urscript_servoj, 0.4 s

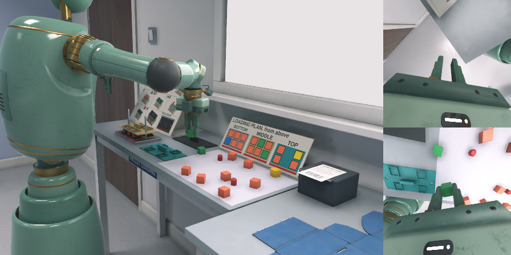R joints 74 74 -71 121 113 -106 56, 415 -350 110, -1 0 -100, 39 -92 0, 24. L joints 96 84 -88 121 121 -105 20, 403 400 156, 1 0 -100, -77 -64 -1, 20. Torso joints 253. Base. Camera -283 -1366 441, 55 80 -25, 83 -56 0
servoj([1.2893, 1.2966, -1.2415, 2.1063, 1.9807, -1.8422, 0.9691]) # right
rq_move(199) # right
servoj([1.6723, 1.4677, -1.5272, 2.1072, 2.1114, -1.8404, 0.3500]) # left
rq_move(208) # left
set_torso([0.253])
set_base([0.000, 0.000, 0.0000])

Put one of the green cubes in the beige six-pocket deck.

servoj([1.3793, 1.0187, -1.3322, 2.1704, 1.9923, -1.9559, 1.4838]) # right
rq_move(217) # right
servoj([1.6717, 1.4679, -1.5273, 2.1063, 2.1109, -1.8388, 0.3479]) # left
set_base([0.000, 0.000, 0.0001])
